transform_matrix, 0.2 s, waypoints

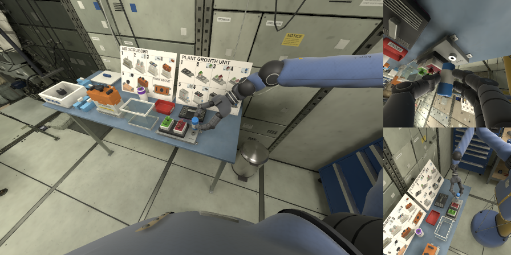R 554 -47 107, -16 75 -64, -90 -38 -22, 24, tips 0 -25 176, 15 20 177, -15 22 179. Camera 132 -8 576, 64 -1 -77, -2 -100 0
matrix: 0.405 -0.900 -0.159 0.554 -0.539 -0.376 0.754 -0.047 -0.739 -0.220 -0.637 0.107; gripper: 0.024; thumb: 0.000 -0.025 0.176; index: 0.015 0.020 0.177; middle: -0.015 0.022 0.179

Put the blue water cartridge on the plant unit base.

matrix: 0.299 -0.933 -0.200 0.550 -0.494 -0.330 0.804 -0.040 -0.817 -0.142 -0.559 0.101; gripper: 0.009; thumb: 0.000 0.002 0.164; index: 0.015 0.002 0.169; middle: -0.015 -0.005 0.168
